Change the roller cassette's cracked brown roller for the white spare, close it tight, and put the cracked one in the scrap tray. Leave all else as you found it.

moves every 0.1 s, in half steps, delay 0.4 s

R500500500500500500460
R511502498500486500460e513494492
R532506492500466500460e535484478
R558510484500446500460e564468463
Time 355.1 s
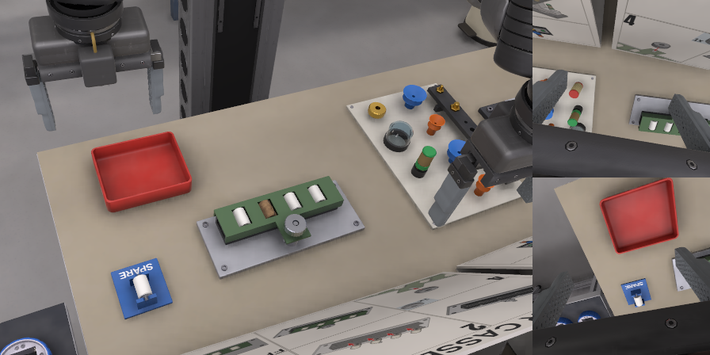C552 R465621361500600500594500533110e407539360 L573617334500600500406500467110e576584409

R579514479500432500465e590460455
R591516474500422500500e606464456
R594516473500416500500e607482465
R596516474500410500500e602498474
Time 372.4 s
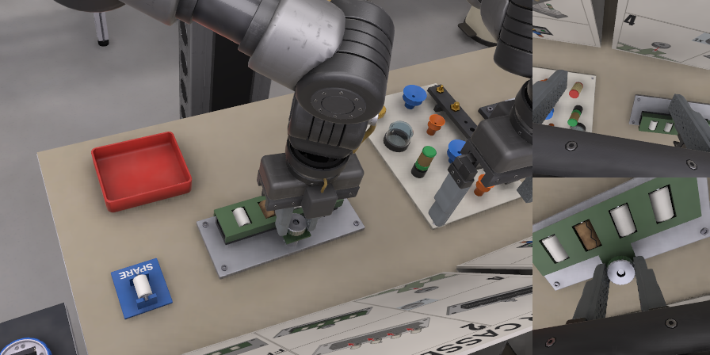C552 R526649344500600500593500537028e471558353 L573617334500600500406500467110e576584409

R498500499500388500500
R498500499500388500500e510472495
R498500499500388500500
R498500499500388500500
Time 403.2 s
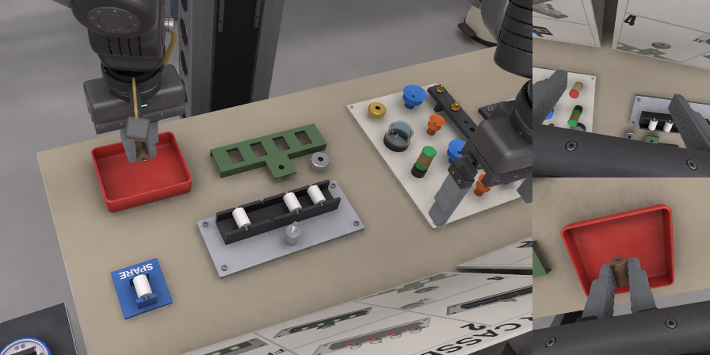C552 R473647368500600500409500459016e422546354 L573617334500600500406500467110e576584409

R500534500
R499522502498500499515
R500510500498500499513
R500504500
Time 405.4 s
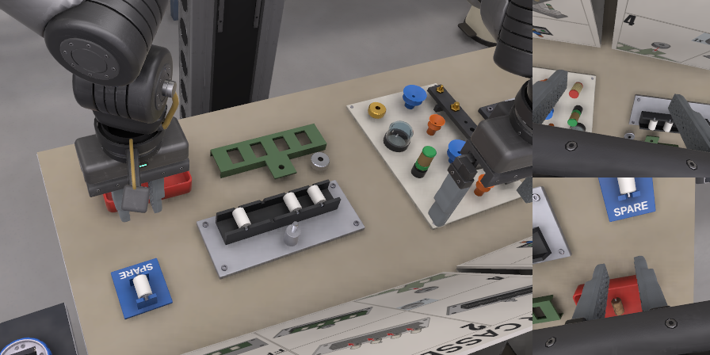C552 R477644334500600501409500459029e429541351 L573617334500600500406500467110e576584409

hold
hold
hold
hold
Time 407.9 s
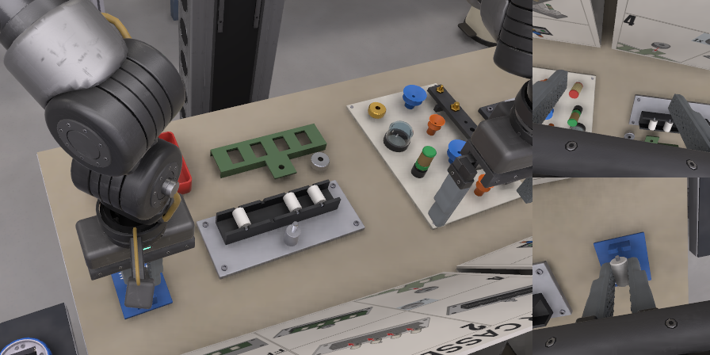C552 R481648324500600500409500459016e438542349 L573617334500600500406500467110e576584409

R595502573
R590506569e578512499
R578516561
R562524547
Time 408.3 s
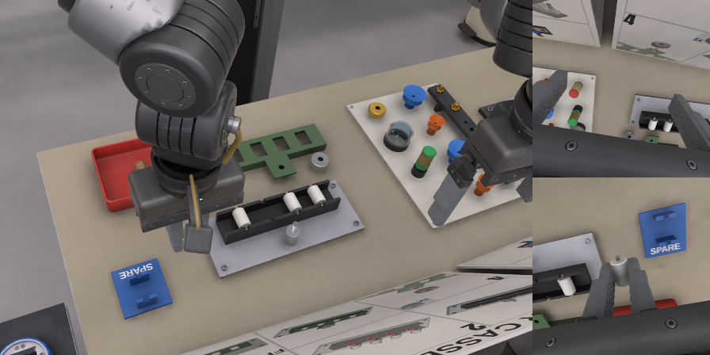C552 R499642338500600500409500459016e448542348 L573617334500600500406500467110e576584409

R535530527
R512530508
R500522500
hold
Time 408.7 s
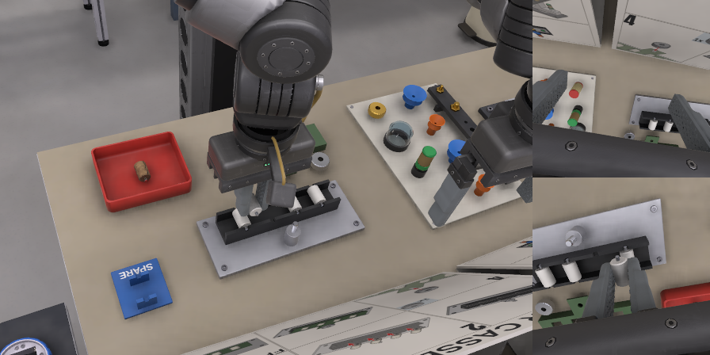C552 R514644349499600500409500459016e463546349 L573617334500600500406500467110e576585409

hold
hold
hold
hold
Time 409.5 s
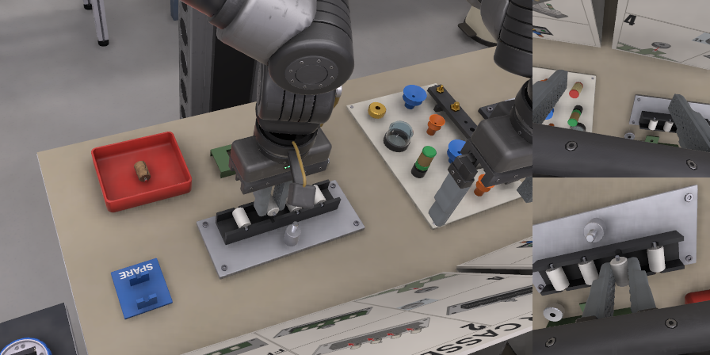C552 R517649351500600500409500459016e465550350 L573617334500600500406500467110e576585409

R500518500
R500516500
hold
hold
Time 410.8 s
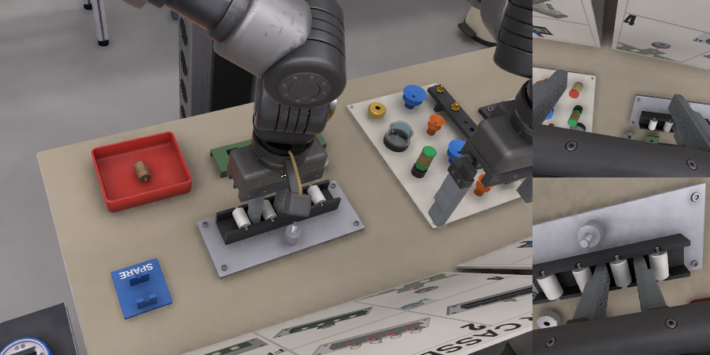C552 R517654352500600500409500459027e465553350 L573617334500600500406500467110e576585409

R502460505498500499523
R505458516
R512464540
R517476567
R522492584
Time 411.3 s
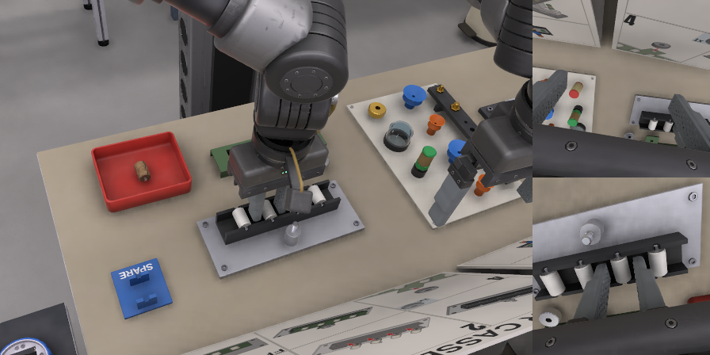C552 R517650352500600500409500459027e464550350 L573617334500600500406500467110e576585409

R523504586502500501500
R518514570
R510520544
R505520523e516514508
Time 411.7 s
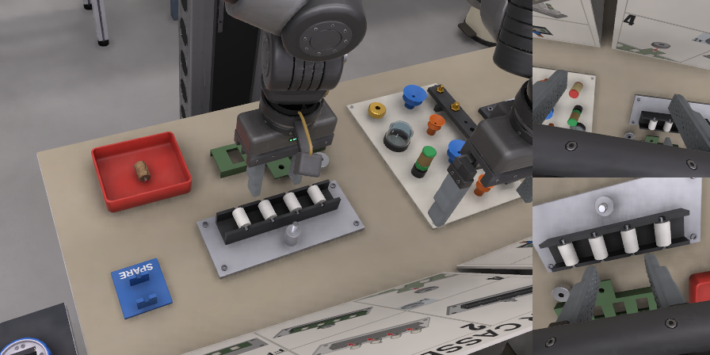C552 R520644362500600499409500459050e468549350 L573617334500600500406500467110e576585409

Re509502503
hold
hold
hold
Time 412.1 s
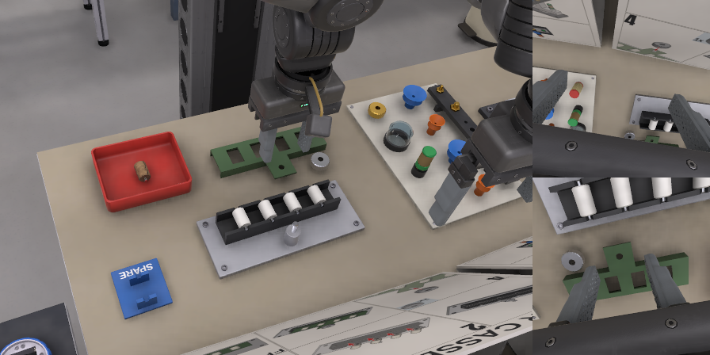C552 R523647374500600500409500459050e473553352 L573617334500600500406500467110e576584409

R500516500
R498532499
R497538501500502500500
R500534500
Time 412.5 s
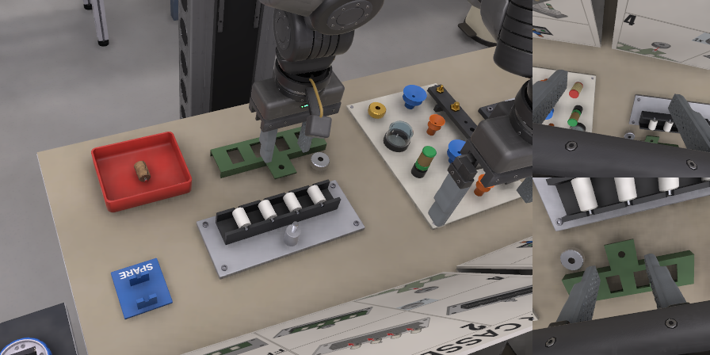C552 R523647375500600500409500459050e473552352 L573617334500600500406500467110e576584409

R500530500
R500522500
R500512500
hold
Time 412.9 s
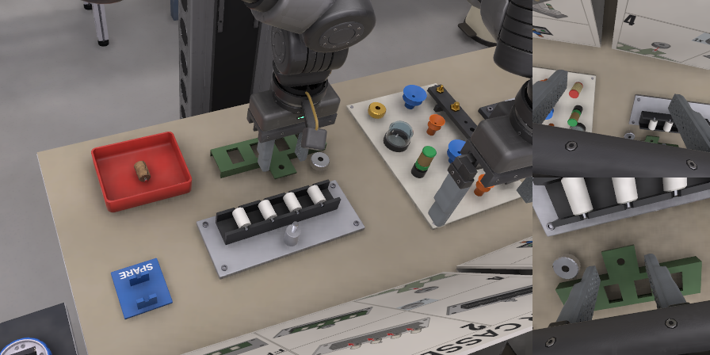C552 R523654375500600500408500460050e473557353 L573617334500600500406500467110e576584409

hold
R500498500500500500460
R500498500500500500460
R500500500500500500460
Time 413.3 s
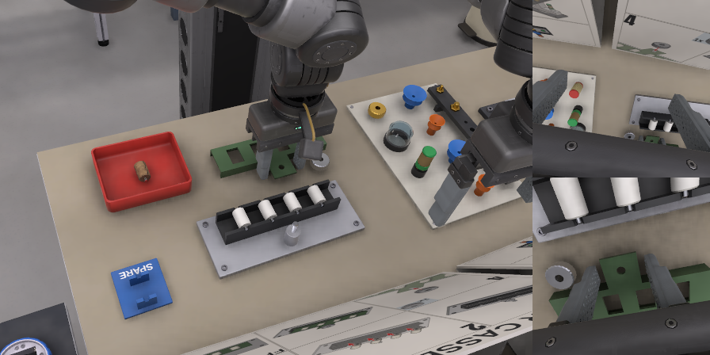C552 R523657375500600500408500460050e473559354 L573617334500600500406500467110e576584409

hold
R500500500500500500464
hold
hold
hold
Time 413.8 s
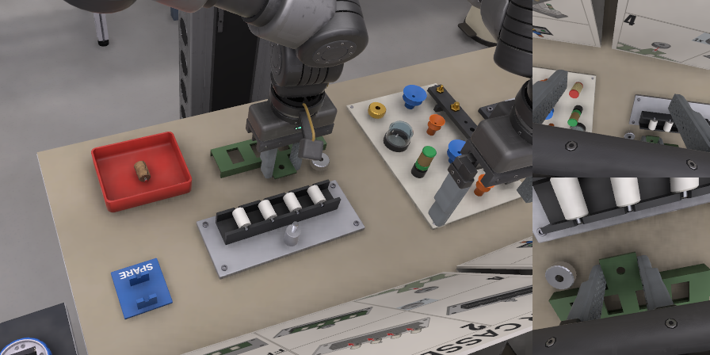C552 R523657375500600500408500460035e473559354 L573617334500600500406500467110e576584409

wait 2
R499478502
R500454500
R502438494
R502438482
R504452453
R508468422
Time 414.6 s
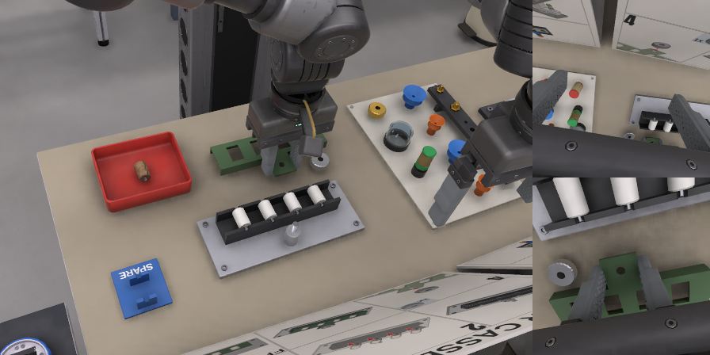C552 R523651374500600500408500460035e473557353 L573617334500600500406500467110e576584409

R508484403
R508496397
R508506410
R506514428498498499500e515494501
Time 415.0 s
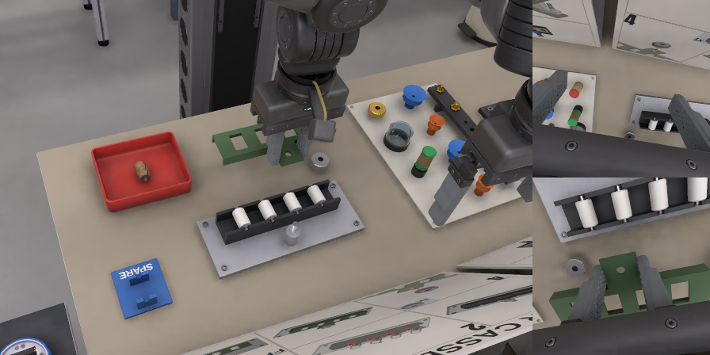C552 R524643365500600500409500460035e471548350 L573617334500600500406500467110e576584409

R504520457
R502520482
R501514498
hold
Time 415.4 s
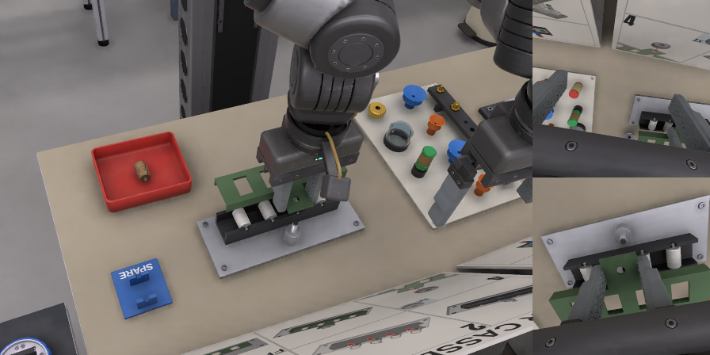C552 R525644347500600501409500459035e472546350 L573617334500600500406500467110e576584409

hold
hold
R500502500
R500504500500502500500
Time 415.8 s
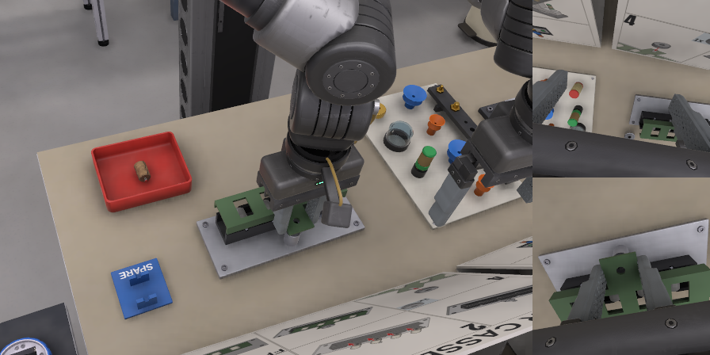C552 R526647344500600500409500459035e473547350 L573617334500600500406500467110e576584409

R500510500
R500514500
R500518500
R500516500
R499516502
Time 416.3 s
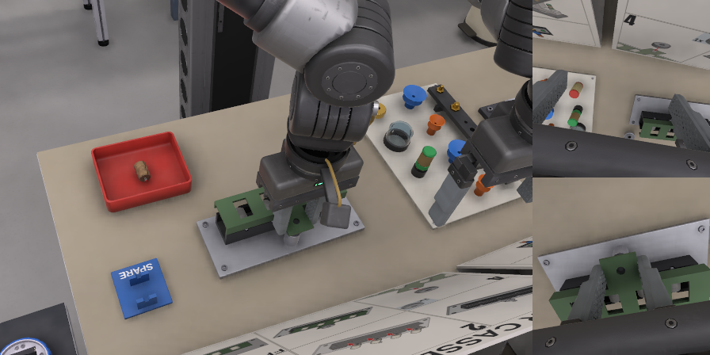C552 R526648344500600500408500460035e473548351 L573617334500600500406500467110e576584409

R500514500
R500508500
R500502500
hold
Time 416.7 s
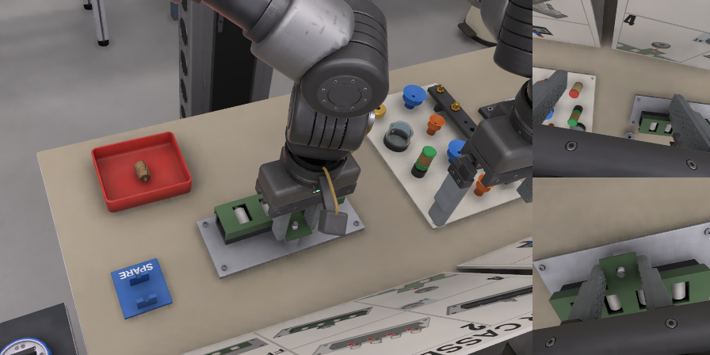C552 R526652344500600500409500460035e474550351 L573617334500600500406500467110e576584409

hold
R500502500500500500515
hold
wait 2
R500488500
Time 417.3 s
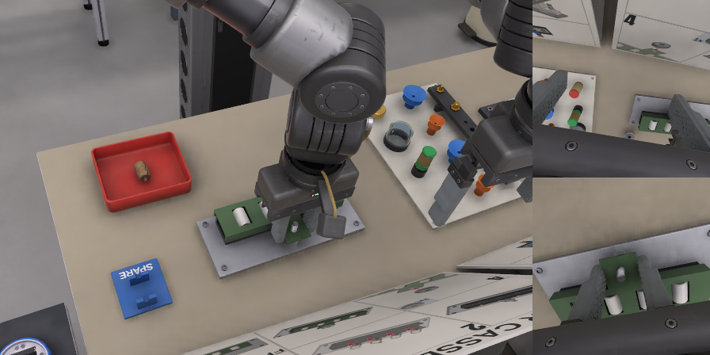C552 R526652344500600500408500460035e474551352 L573617334500600500406500467110e576584409

R499468502
R502456507500496500500
R505460516500492500500
R514470539500484500492
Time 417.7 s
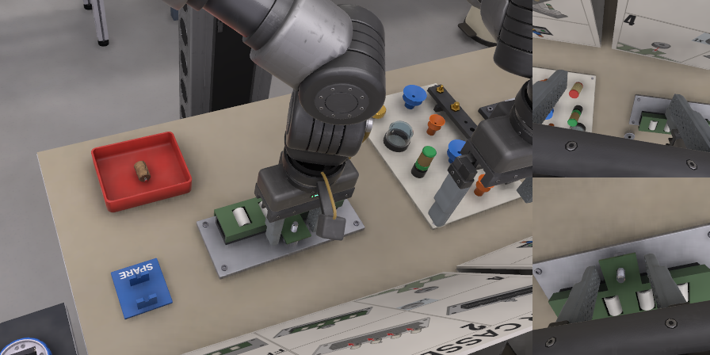C552 R526652344500600500408500460050e474551352 L573617334500600500406500467110e576584409

R525480568500476500500
R535488590500470500500
R536496599499466502500
R535504601501464503500
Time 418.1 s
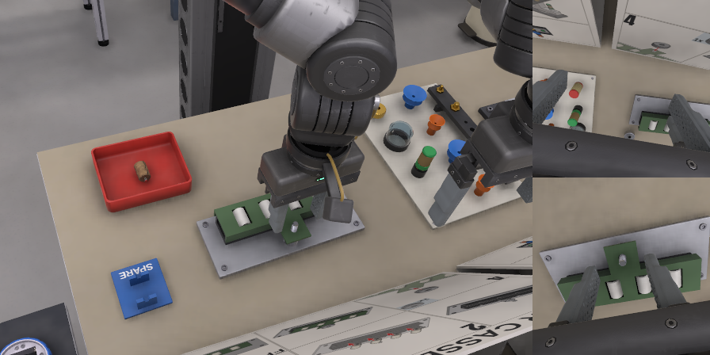C552 R526645347500600500410500456050e473546350 L573617334500600500406500467110e576584409

R533514594502466501500
R526524577500470500500
R517530550500474500500
R507524522500482500500
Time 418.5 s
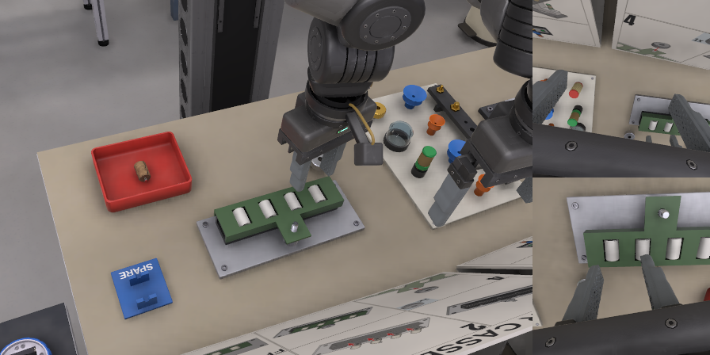C552 R533643365500600499422500437042e482547353 L573617334500600500406500467110e576584409

R501514509
hold
hold
hold
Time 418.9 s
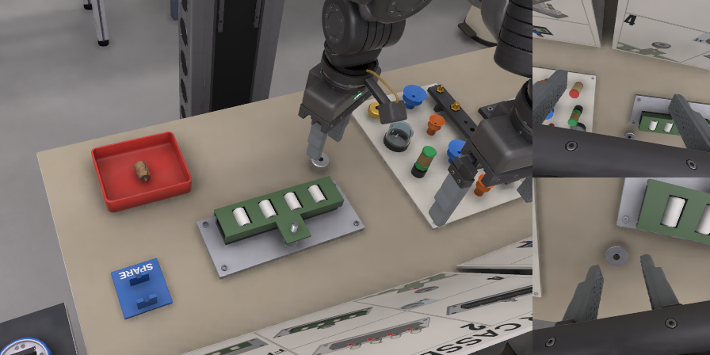C552 R538647379500600499437499422042e489551356 L573617334500600500406500467110e576584409

R501514498
R501528498
R501536498
R500534500
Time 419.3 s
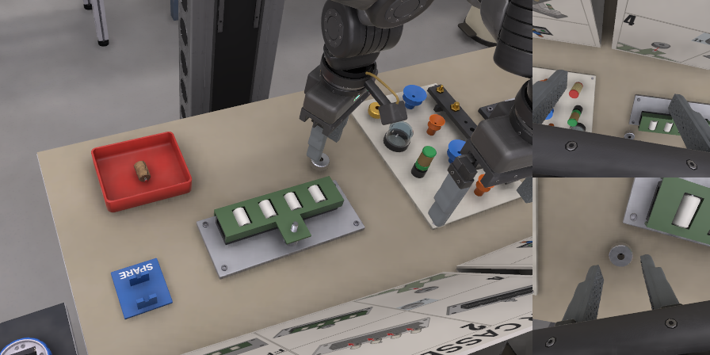C552 R538648379500600499438500421042e489552356 L573617334500600500406500467110e576584409

R500526500
R499520502
R499512502
R500504500
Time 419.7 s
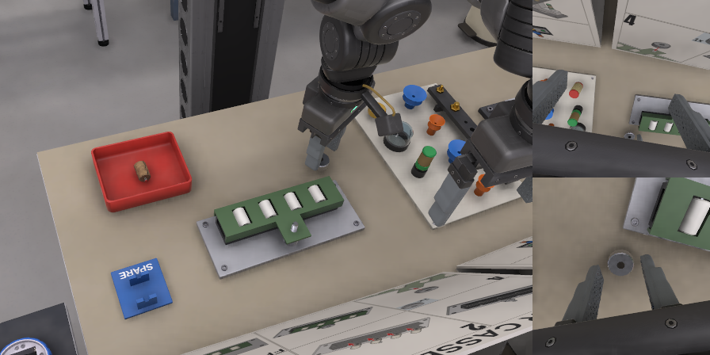C552 R538655379500600500438500421042e490556358 L573617334500600500406500467110e576584409

hold
R500498500500500500460
R500500500500498500460
R500500500500498500460
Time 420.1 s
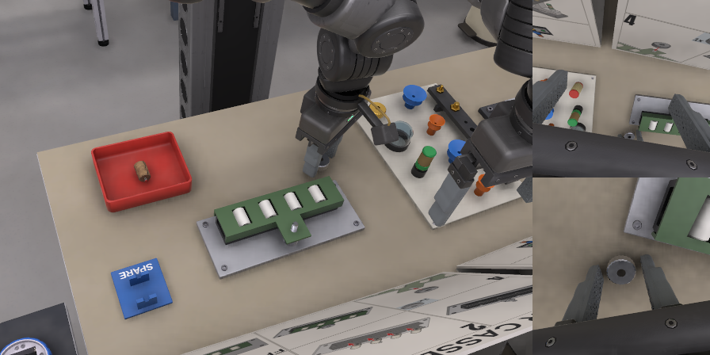C552 R538658379500600500438500421042e490558359 L573617334500600500406500467110e576584409

R500500500500500500463
hold
hold
hold
hold
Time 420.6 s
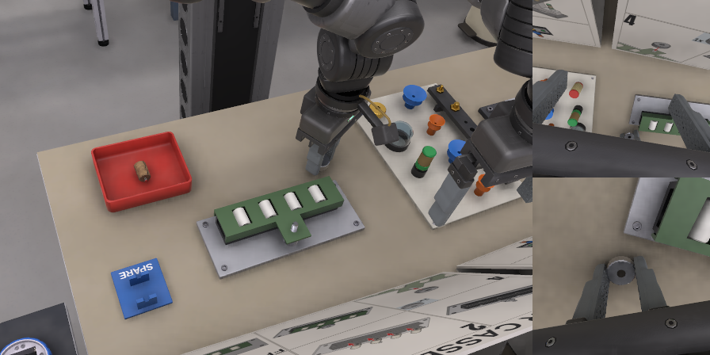C552 R538658379500600500439500421028e490558359 L573617334500600500406500467110e576584409

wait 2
R500474500e501476492
R501448498
R497430490500494500500
R491430478502486501500
R481444445502476501500
R469464413500468500500
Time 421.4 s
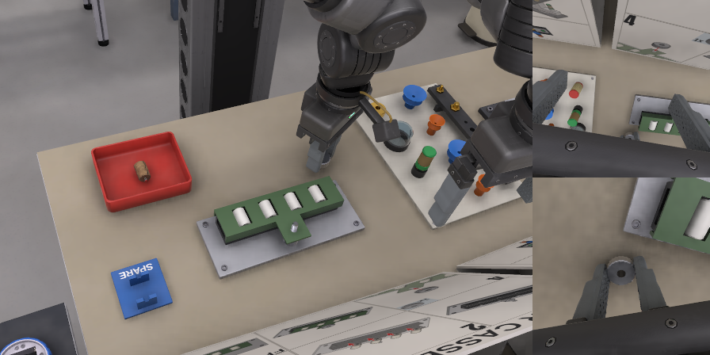C552 R538651379500600499439500421028e490554357 L573617334500600500406500467110e576584409

R464484397500462500500
R462494394500462500500
R464502401500464500500
R470508416498468499500
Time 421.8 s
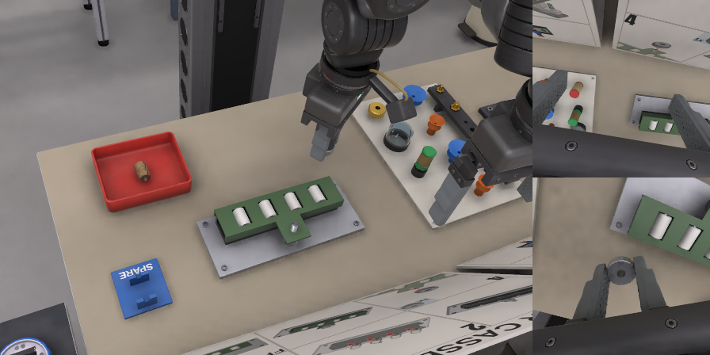C552 R534641368500600500452500412028e483543352 L574617334500600500406500467110e576584409

R480516442498474499500
R489518471498484499500
R497514490500492500500
hold
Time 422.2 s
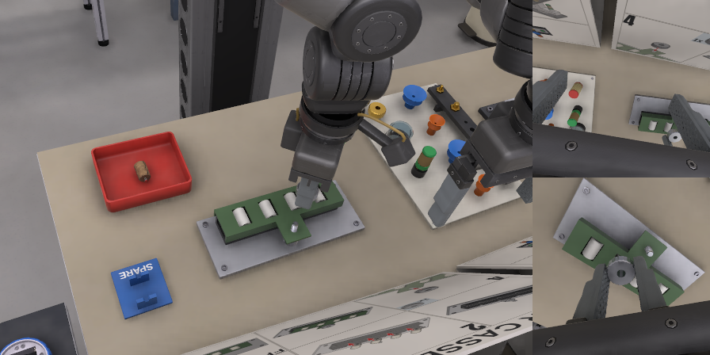C552 R526642346500600500478500402028e476539350 L573617334500600500406500467110e576584409

hold
R499498502
hold
R500500500
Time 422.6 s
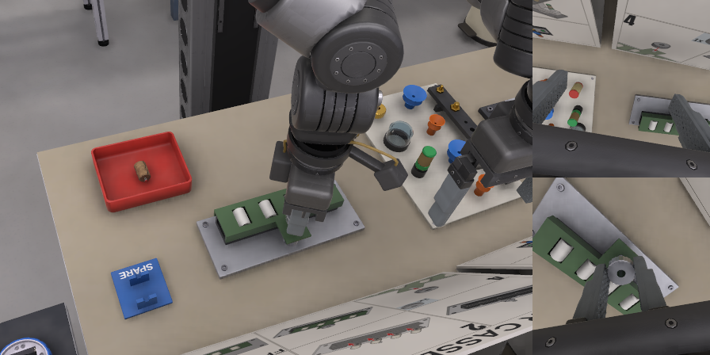C552 R526644344500600500484500401028e475540350 L573617334500600500406500467110e576584409

R500502500
R500508500
R500512500
R499516502
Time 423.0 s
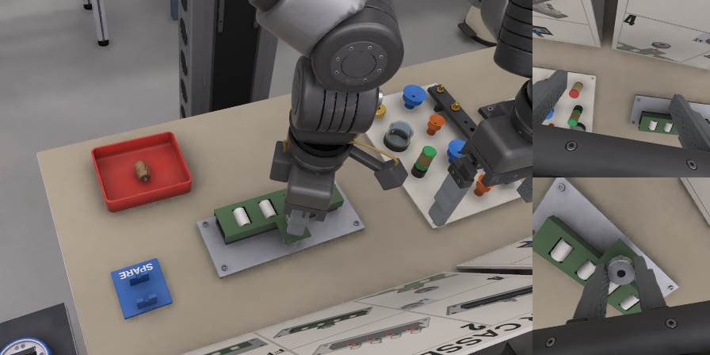C552 R526644344500600500484500401028e475540350 L573617334500600500406500467110e576584409

R500514500
R500510500
hold
R500502500
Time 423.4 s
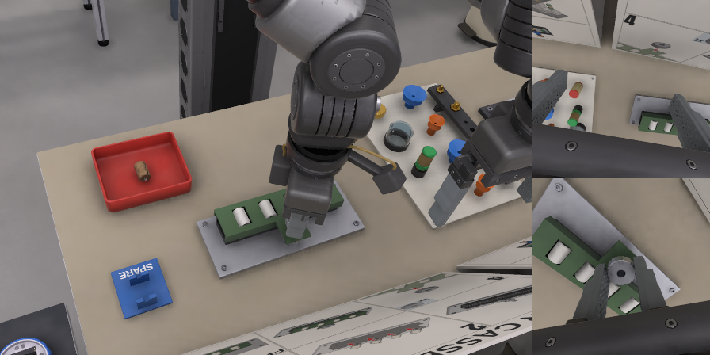C552 R526646344500600500484500401028e476542350 L573617334500600500406500467110e576584409

hold
hold
R500502500500542500500
R500502500500586500500
R500502500500608500500e489524502
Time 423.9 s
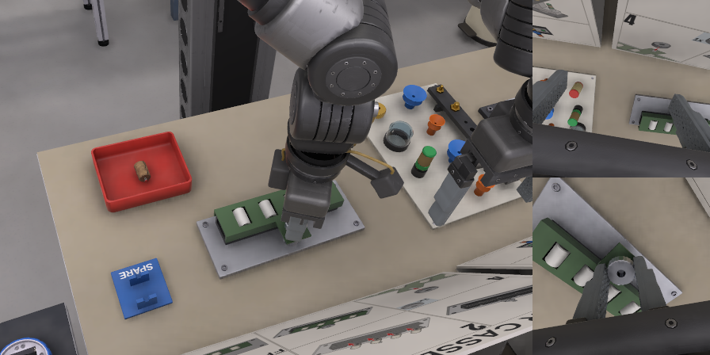C552 R526648344500600500484500401028e476543350 L573617334500600500406500467110e576584409

R500502500500608500500
R500502500500608500500
R500502500500608500500
R500502500500610500500
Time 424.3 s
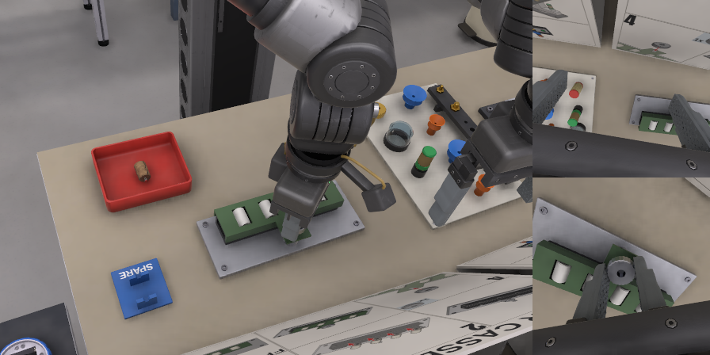C552 R526648344500600500432500426028e474546350 L573617334500600500406500467110e576584409

R500502500500610500500
R500502500500610500500
R500502500500608500500e499508502
R500502500500608500500
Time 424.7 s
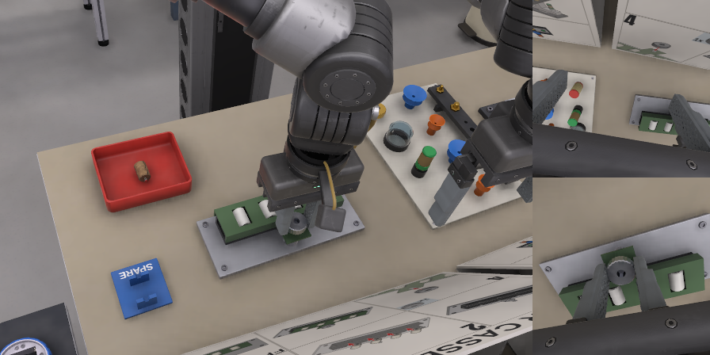C552 R526648344500600500401500485028e472552351 L573617334500600500406500467110e576584409

R500502500500608500500e504498499
R500502500500610500500e500498500
R500502500500606500500e503496499
R500502500500606500500e500502500
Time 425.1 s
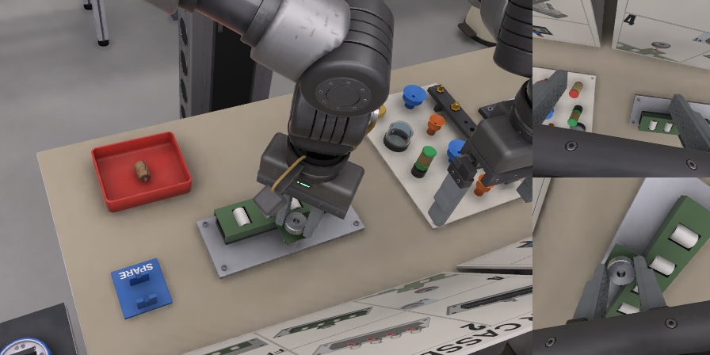C552 R526648344500600500419500558028e471555352 L573617334500600500406500467110e576584409

R500502500500606500500e502502501
R500502500500608500500e497504501
R500502500500608500500e497502501
R500502500500608500500e497504501
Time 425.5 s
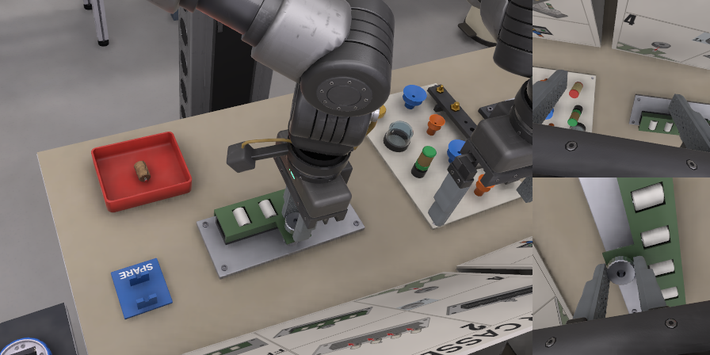C552 R526648344500600500483500599028e471554352 L573617334500600500406500467110e576585409

R500502500500608500500e497502501
R500502500500608500500
R500502500500600500514e494516504
R500502500500564500508
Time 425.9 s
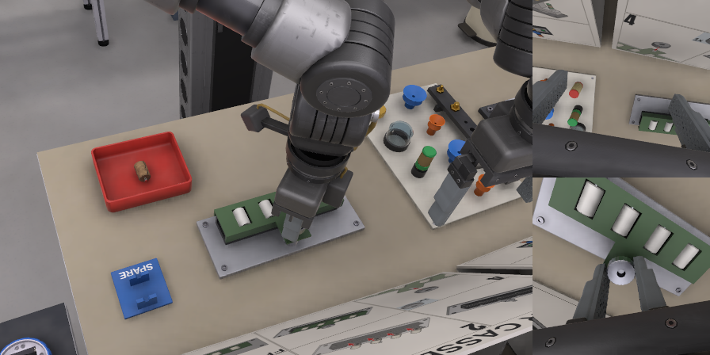C552 R526648344500600500565500576028e471555352 L573617334500600500406500467110e576584409

R500502500500524500500
hold
R500500500500492500500
R500500500500454500500
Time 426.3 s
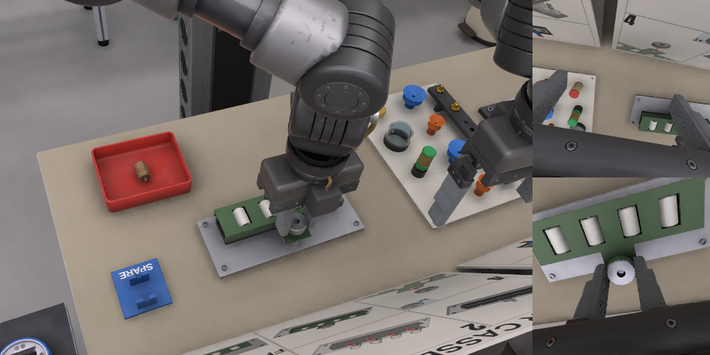C552 R526648344500600500596500529037e471557353 L573617334500600500406500467110e576585409

R500498500500414500500
R500498500500392500500e506472494
R500498500500388500500
R501500503500388500500
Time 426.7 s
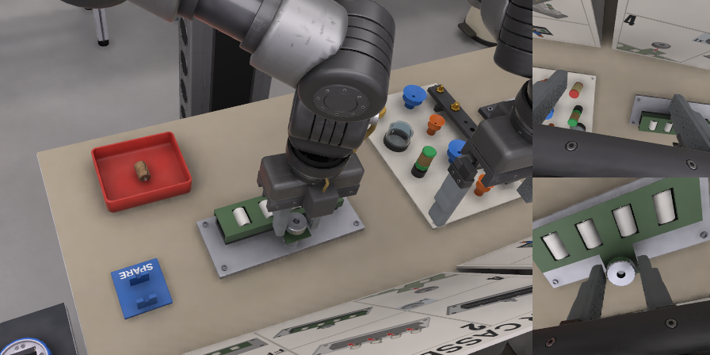C552 R526648344500600500591500541036e471557353 L573617334500600500406500467110e576585409

R501500503501388498500e511470493
R500500500500388500500
R499498497500386500500
R500498500500386500500
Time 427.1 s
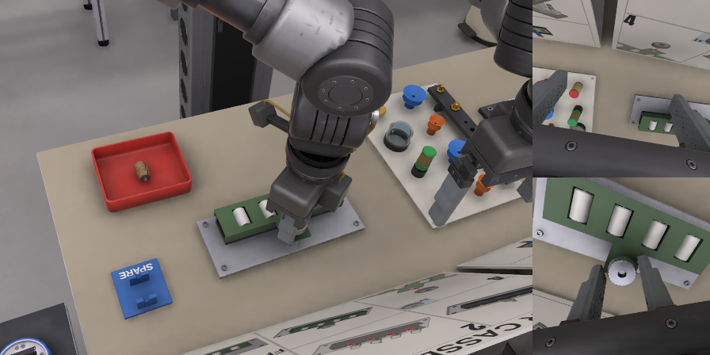C552 R526648344500600500536500593036e473552351 L573617334500600500406500467110e576584409

R500498500500388500500
R500498500500388500500e520466498
R499500502500386500500
R500500500500388500500
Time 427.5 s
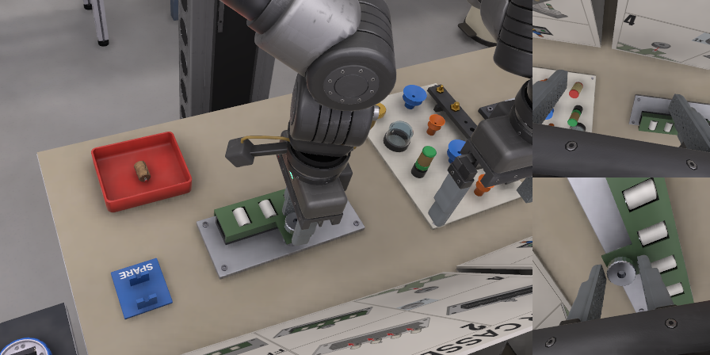C552 R526648344500600500456500590036e475546351 L573617334500600500406500467110e576584409

R502500501500388500500e508488501
R500498500500388500500
R498498499500388500500e500492500
R500498500500388500500e494502500
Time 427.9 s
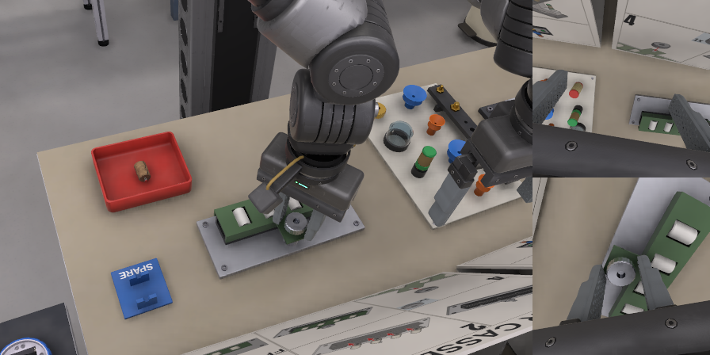C552 R526648344500600500404500530036e479539350 L573617334500600500406500467110e576584409

R499500502500388500500
R500500500500386500500e500498500
R502500501500388500500e494504500
R499502502500388500500
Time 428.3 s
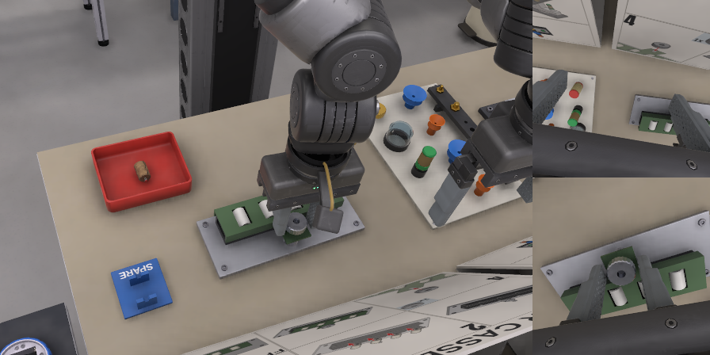C552 R526648344500600500412500452036e479538350 L573617334500600500406500467110e576584409

R500500500500386500500e500498500
R500498500500388500500e498502499
R500500500500388500500e498504499
R500498500500386500500e498500499
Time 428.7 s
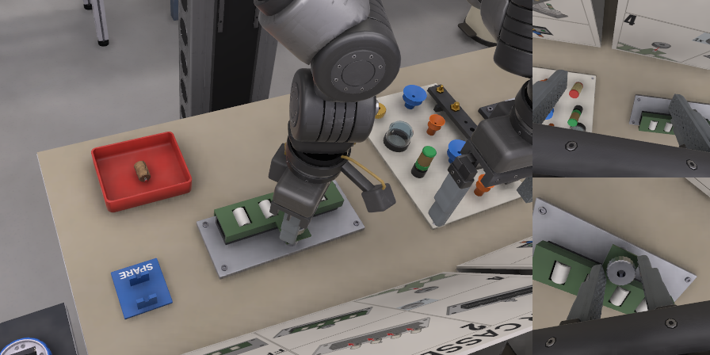C552 R526648344500600500475500403036e480538350 L573617334500600500406500467110e576585409

R500498500500386500500e498500499
R500500500502386501500
R500500500502396501500
R500498500500432500500
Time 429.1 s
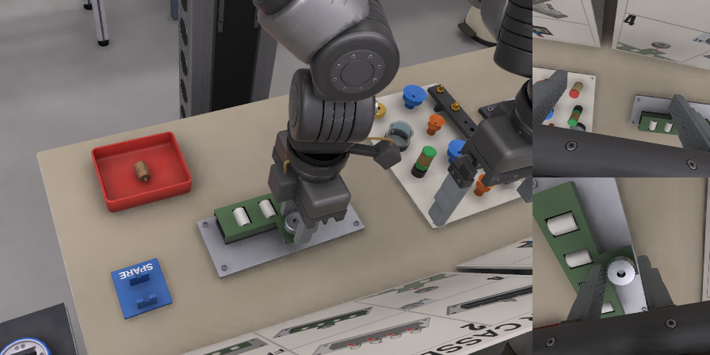C552 R526648344500600499553500415036e479538350 L573617334500600500406500467110e576584409

hold
R499500502500496500500
R500500500500500500464
hold
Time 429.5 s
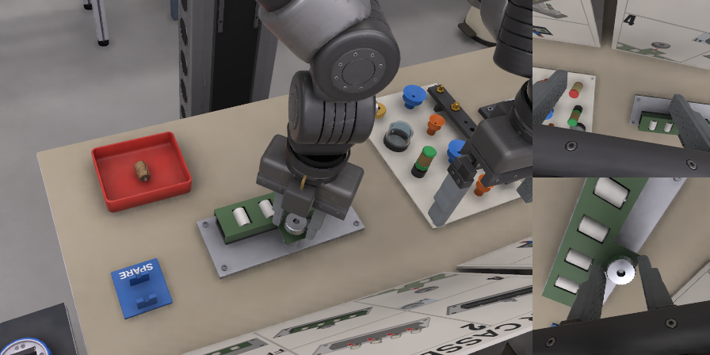C552 R526648344500600500595500469036e482535351 L573617334500600500406500467110e576584409

R500500500
hold
hold
hold
